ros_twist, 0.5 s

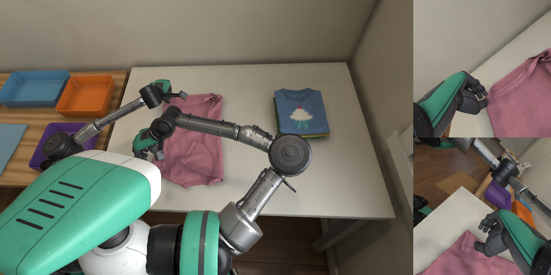R 420 10 873, 0 0 -100, 1 100 0, 30, tips 15 25 125, 21 69 125, 4 69 125, -12 69 122, -28 71 109. L 702 -5 850, 19 5 -98, -98 -4 -20, 6, tips 15 -37 124, 21 -57 126, 4 -57 126, -13 -58 122, -27 -60 109. Base. Camera 8 -277 1642, 54 11 -84, 7 -99 -9

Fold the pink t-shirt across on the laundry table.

right_twist: {linear: {x: 0.000, y: 0.000, z: 0.000}, angular: {x: 0.00, y: 0.00, z: 0.00}}
right_gripper: {position: 0.030}
right_thumb: {thumb_x: 0.000, thumb_y: 0.000, thumb_z: 0.000}
right_index: {index_x: 0.000, index_y: 0.000, index_z: 0.000}
right_middle: {middle_x: 0.000, middle_y: 0.000, middle_z: 0.000}
right_ring: {ring_x: 0.000, ring_y: 0.000, ring_z: 0.000}
right_little: {little_x: 0.000, little_y: 0.000, little_z: 0.000}
left_twist: {linear: {x: 0.001, y: 0.001, z: -0.077}, angular: {x: -0.06, y: -0.02, z: 0.33}}
left_gripper: {position: 0.006}
left_thumb: {thumb_x: 0.000, thumb_y: 0.000, thumb_z: 0.000}
left_index: {index_x: 0.000, index_y: 0.000, index_z: 0.000}
left_middle: {middle_x: 0.000, middle_y: 0.000, middle_z: 0.000}
left_ring: {ring_x: 0.000, ring_y: 0.000, ring_z: 0.000}
left_little: {little_x: 0.000, little_y: 0.000, little_z: 0.000}
cmd_vel: {linear: {x: 0.000, y: 0.000}, angular: {z: 0.000}}
